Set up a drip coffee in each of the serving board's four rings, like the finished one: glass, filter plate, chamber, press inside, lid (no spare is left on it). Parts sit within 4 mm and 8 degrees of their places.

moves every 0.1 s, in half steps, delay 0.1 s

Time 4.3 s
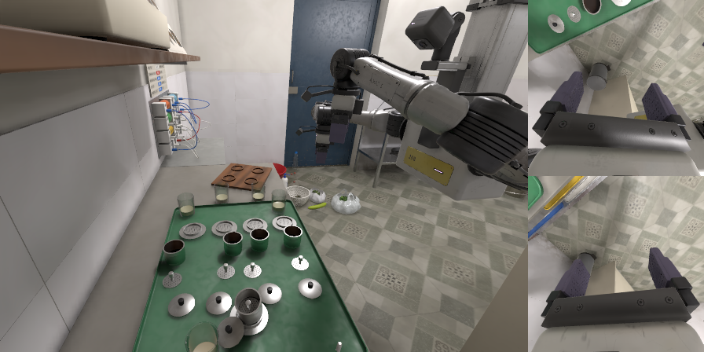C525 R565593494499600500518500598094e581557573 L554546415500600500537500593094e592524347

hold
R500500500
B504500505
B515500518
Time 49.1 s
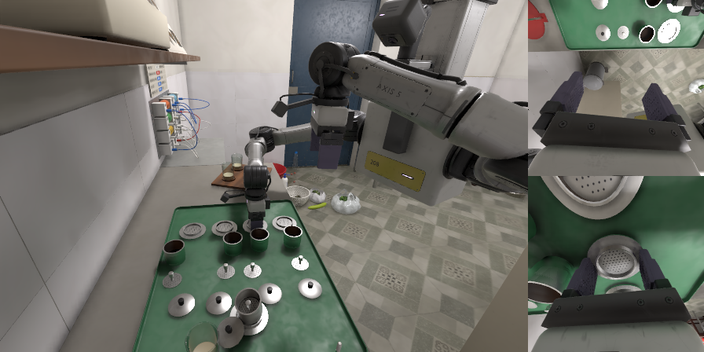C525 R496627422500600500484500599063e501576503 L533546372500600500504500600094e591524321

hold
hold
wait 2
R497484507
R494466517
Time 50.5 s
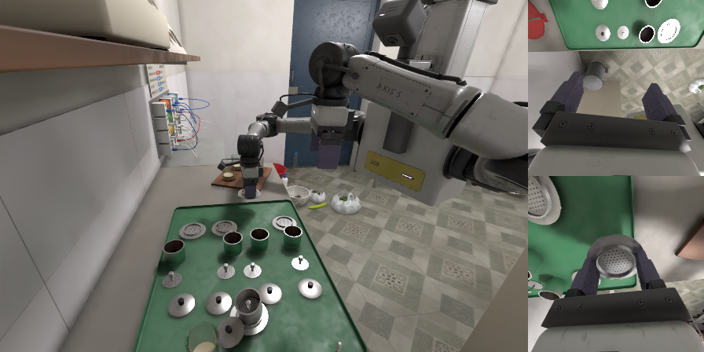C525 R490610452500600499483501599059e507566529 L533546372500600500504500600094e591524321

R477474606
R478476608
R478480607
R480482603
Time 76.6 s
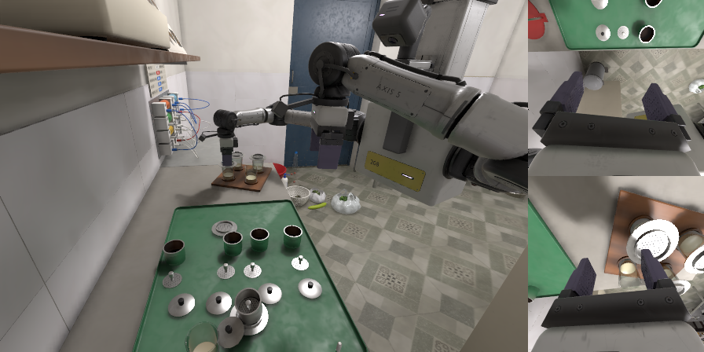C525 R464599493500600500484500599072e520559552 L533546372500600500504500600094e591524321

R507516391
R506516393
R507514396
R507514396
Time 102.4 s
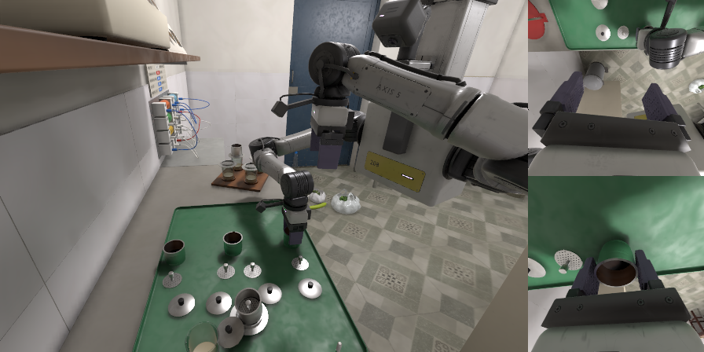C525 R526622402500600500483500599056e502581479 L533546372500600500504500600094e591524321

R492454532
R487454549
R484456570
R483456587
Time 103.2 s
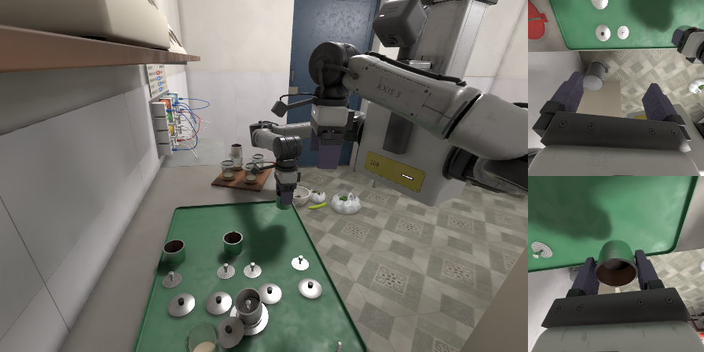C525 R520604431500600499483501599056e501571507 L533546372500600500504500600094e591524321

R478474607
R478474607e545466615
R478476607
R477476606
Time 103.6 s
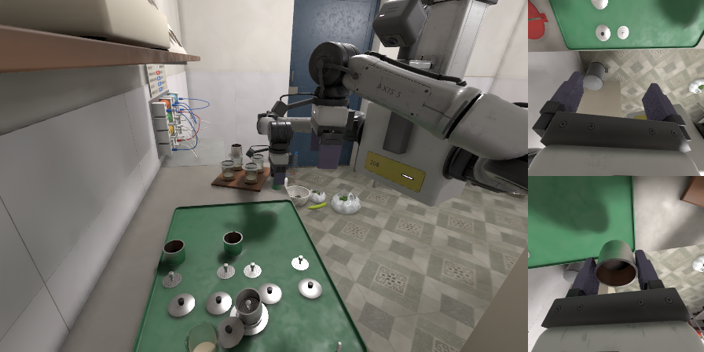C525 R515598455500600499483501599056e508565532 L533546372500600500504500600094e591524321

R477476606
R479478605
R479480605
R478480607
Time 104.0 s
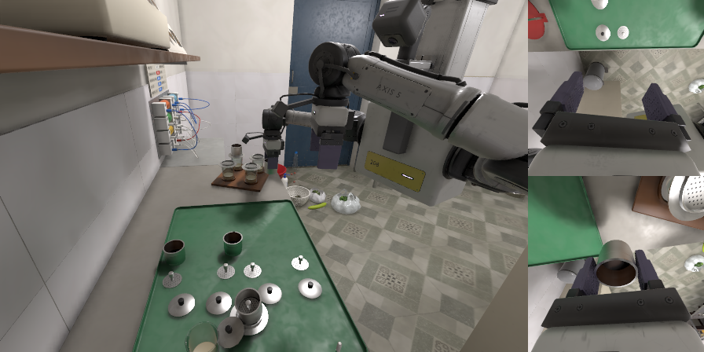C525 R510593478500600499483501599056e523560555 L533546372500600500504500600094e591524321

R478480608
R477482606
R477486604
R477488604
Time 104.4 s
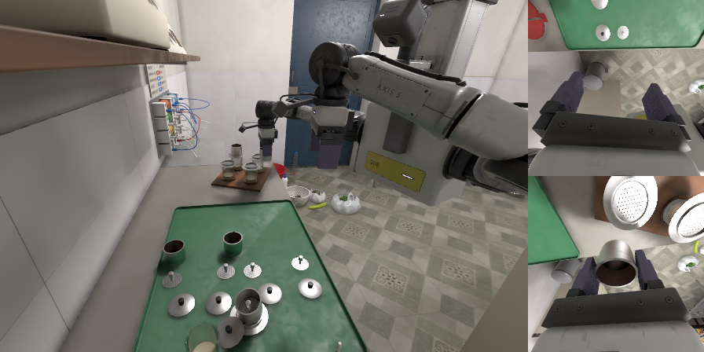C525 R504589501500600499483501599056e541554571 L533546372500600500504500600094e591524321

R478490607
R477492604e561488525
R480498594e549492518
R482504580e538496513
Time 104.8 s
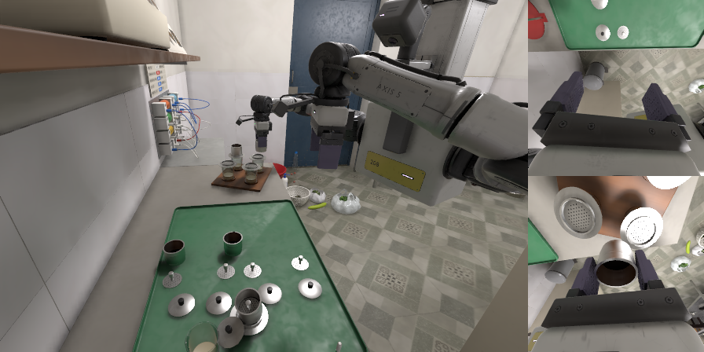C525 R499587524500600499483501599056e557550578 L533546372500600500504500600094e591524321

R487516553
R492524527
R496520509
R497514501
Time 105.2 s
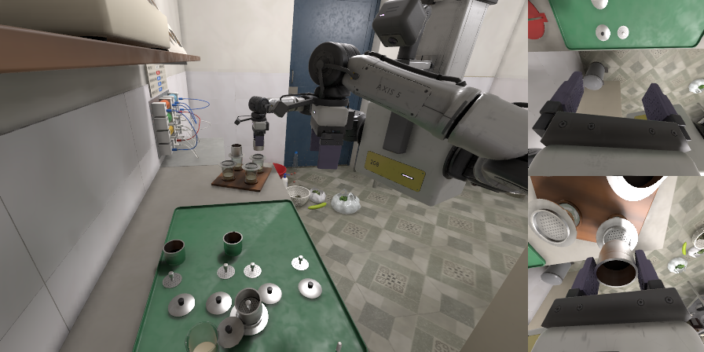C525 R497591534500600500483500599056e563550581 L533546372500600500504500600094e591524321

hold
hold
R500500500
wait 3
R500502500
R500506500
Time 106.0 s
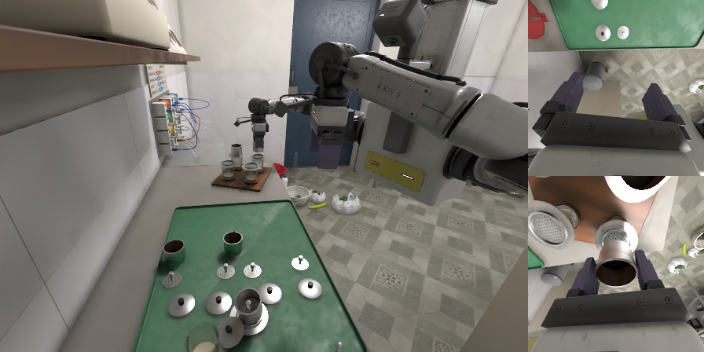C525 R497592534500600500483500599056e563549581 L533546372500600500504500600094e591524321

R500510500
R502512501
R502512501
R500512500
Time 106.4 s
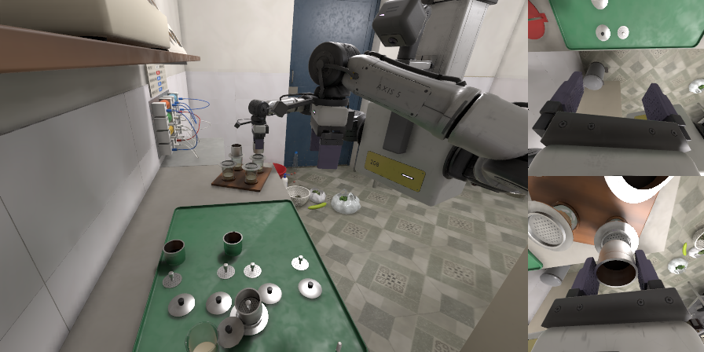C525 R497594534500600500483500599056e563549581 L533546372500600500504500600094e591524321

R500510500
R500510500
R500512500
R501512498
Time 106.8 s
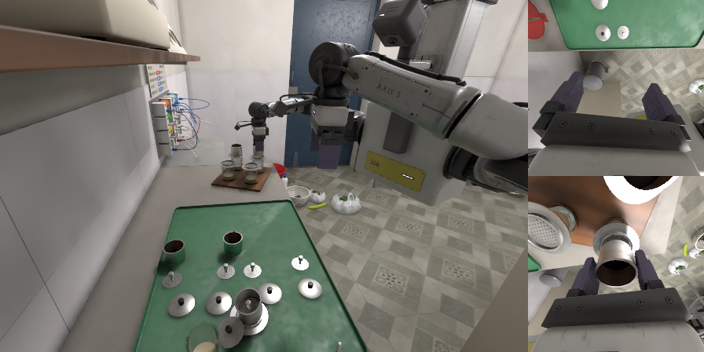C525 R497597534500600500483500599056e564549581 L533546372500600500504500600094e591524321

R501512498
R500510500
R500510500
R498510499
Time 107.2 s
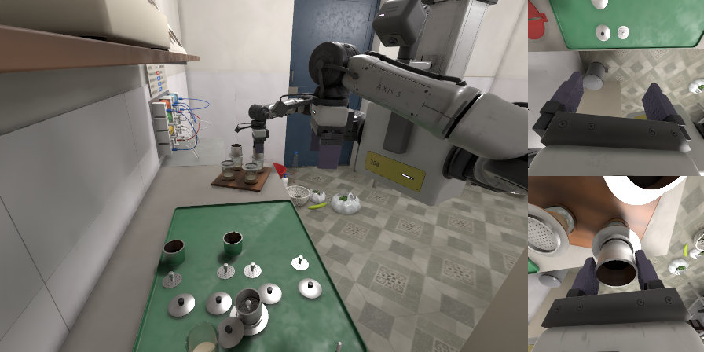C525 R497599534500600500483500599056e563549581 L533546372500600500504500600094e591524321

R498508499
R499504502
hold
hold
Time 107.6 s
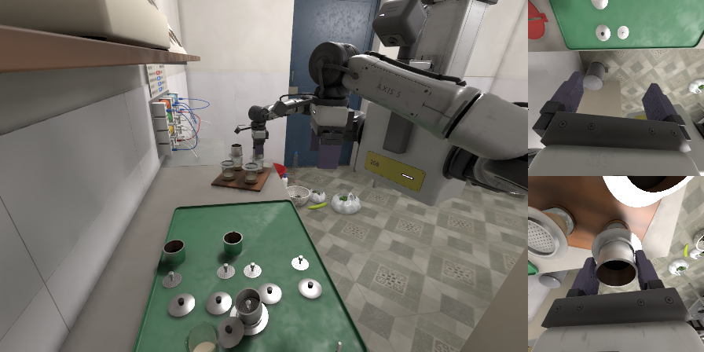C525 R497601534500600500483500599056e563549581 L533546372500600500504500600094e591524321

hold
R500500500
R500500500500500500515
hold
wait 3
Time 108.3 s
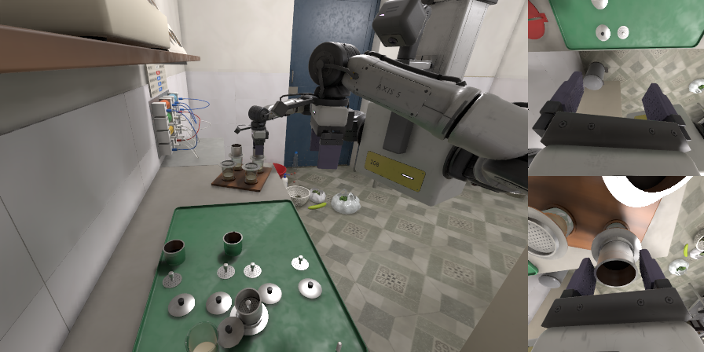C525 R497601534500600500483500599071e563549581 L533546372500600500504500600094e591524321

hold
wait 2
R501478498
R501454498
R499444497
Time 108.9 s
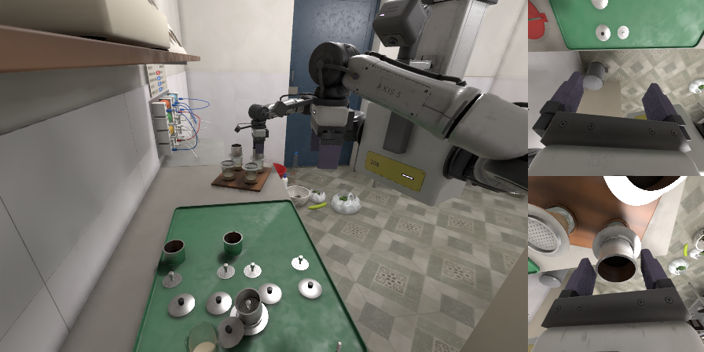C525 R497597534500600500483500599071e563549581 L533546372500600500504500600094e591524321

R498444495
R496458479
R493474457500502500503
R488488433
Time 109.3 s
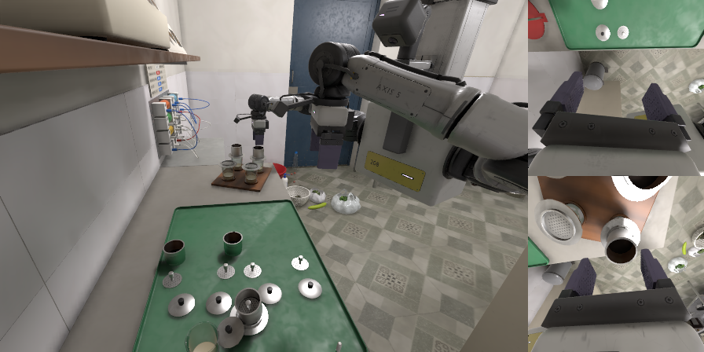C525 R496587531500600500483500599071e562549580 L533546372500600500504500600094e591524321

R486496415
R485500401
R488504396
R488508391
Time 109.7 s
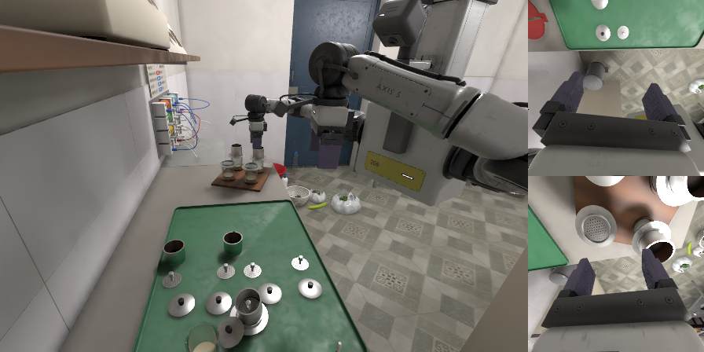C525 R494586511500600500484500599074e548552574 L533546372500600500504500600094e591524321

R488508391
R487508393e415518435
R486510395e422514430
R485512397e425514422
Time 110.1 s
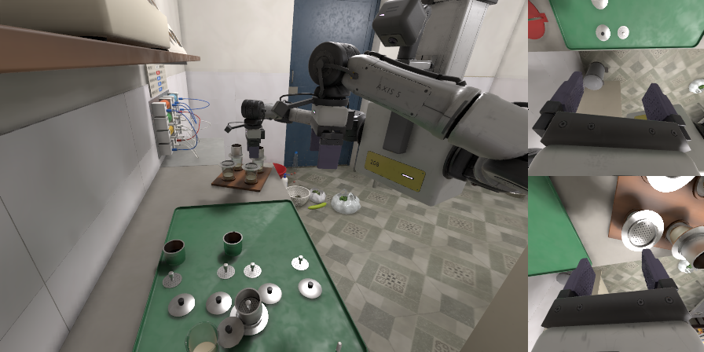C525 R491588488500600500484500599074e529557561 L533546372500600500504500600094e591524321

R486516395
R485516392
R485516392
R487516393
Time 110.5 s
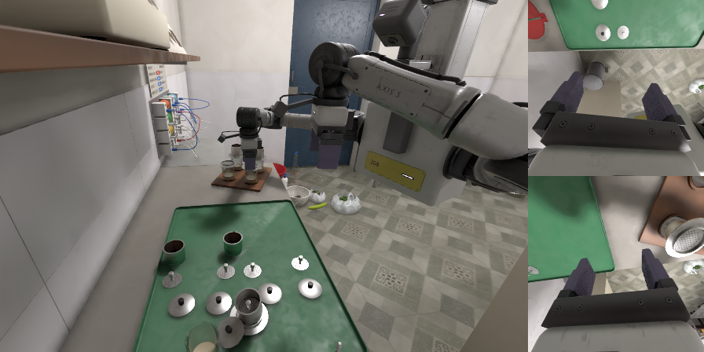C525 R488591464500600500484500599074e514561543 L533546372500600500504500600094e591524321

R489518394
R489520394
R489518394
R489518394
